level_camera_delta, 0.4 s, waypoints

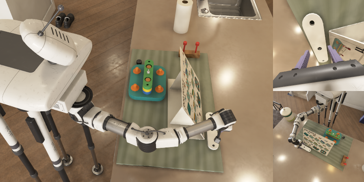R 413 1172 749, 3 94 34, -99 0 10, 62. Base. Camera 1226, 1 76 65, 100 -1 0

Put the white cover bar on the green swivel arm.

R499528502500500500500 B500500500
